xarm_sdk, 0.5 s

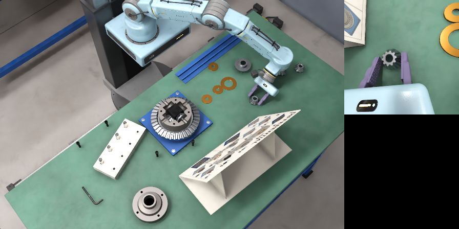R 687 98 14, 0 -80 -60, -100 0 0, 45. Base. Camera 1175 -712 1453, -39 30 -87, 66 75 -4
arm.set_servo_cartesian([686.8, 97.9, 14.0, -179.6, -52.9, -90.6])
arm.set_gripper_position(533)
base.move(0.0, 0.0, 0.0)

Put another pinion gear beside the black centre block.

arm.set_servo_cartesian([687.0, 97.8, 16.0, -179.6, -52.8, -90.7])
arm.set_gripper_position(415)
base.move(0.0, 0.1, 0.0)
